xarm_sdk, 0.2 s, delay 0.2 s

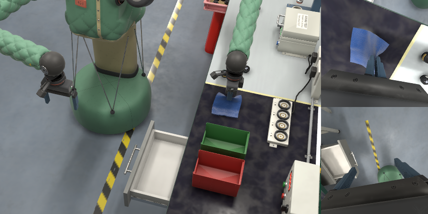R 810 156 929, 0 0 -100, 0 -100 0, 110. L 464 777 798, 0 0 -100, -100 -8 1, 5. Camera 1787 811 2172, -64 -17 -75, -27 96 1
right.set_servo_cartesian([809.9, 156.1, 929.1, 179.9, 0.1, 0.0])
right.set_gripper_position(850)
left.set_servo_cartesian([463.8, 776.8, 797.8, 179.7, -0.1, -85.7])
left.set_gripper_position(36)

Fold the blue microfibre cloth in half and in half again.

right.set_servo_cartesian([810.0, 156.5, 928.8, 179.9, 0.0, 0.0])
left.set_servo_cartesian([491.1, 778.2, 805.3, 179.7, -0.1, -85.7])
left.set_gripper_position(43)
